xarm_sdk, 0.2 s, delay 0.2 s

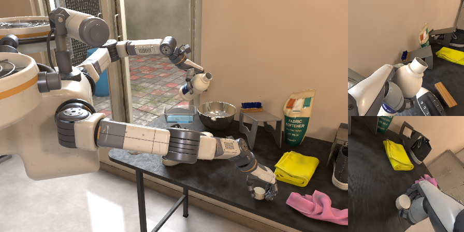R 612 -162 22, 0 0 -100, 100 -5 0, 29, tips 15 27 124, 21 74 125, 3 67 125, -12 65 122, -28 67 109. L 526 262 253, 7 -30 -95, -94 -35 4, 55, tips 15 -13 124, 21 -84 126, 4 -82 125, -12 -87 121, -27 -88 110. Camera 144 -908 711, 21 88 -43, 97 -24 -2
right.set_servo_cartesian([612.1, -161.9, 22.4, -179.7, -0.1, 87.2])
right.set_gripper_position(253)
right.move_thumb(15.0, 26.9, 123.7)
right.move_index(20.5, 73.7, 125.3)
right.move_middle(3.4, 67.2, 124.7)
right.move_ring(-12.1, 64.8, 121.7)
right.move_little(-27.8, 67.4, 109.2)
left.set_servo_cartesian([525.8, 262.4, 253.1, 177.5, -17.5, -69.0])
left.set_gripper_position(483)
left.move_thumb(15.0, -13.4, 123.7)
left.move_index(21.1, -83.6, 125.6)
left.move_middle(4.3, -82.3, 125.0)
left.move_ring(-12.4, -87.0, 121.4)
left.move_little(-27.4, -88.2, 109.6)

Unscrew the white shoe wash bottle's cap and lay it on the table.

right.set_servo_cartesian([612.5, -160.8, 17.0, -179.9, -0.1, 87.2])
right.set_gripper_position(267)
right.move_thumb(15.0, 24.4, 123.8)
right.move_index(20.4, 75.9, 125.3)
right.move_middle(3.5, 69.5, 124.8)
right.move_ring(-12.1, 67.3, 121.7)
right.move_little(-27.8, 69.9, 109.2)
left.set_servo_cartesian([546.1, 354.5, 246.0, 184.6, -4.9, -59.5])
left.set_gripper_position(350)
left.move_thumb(14.9, -53.4, 112.7)
left.move_index(20.8, -72.4, 126.2)
left.move_middle(4.2, -68.9, 121.7)
left.move_ring(-12.1, -79.1, 121.1)
left.move_little(-27.6, -84.5, 110.3)
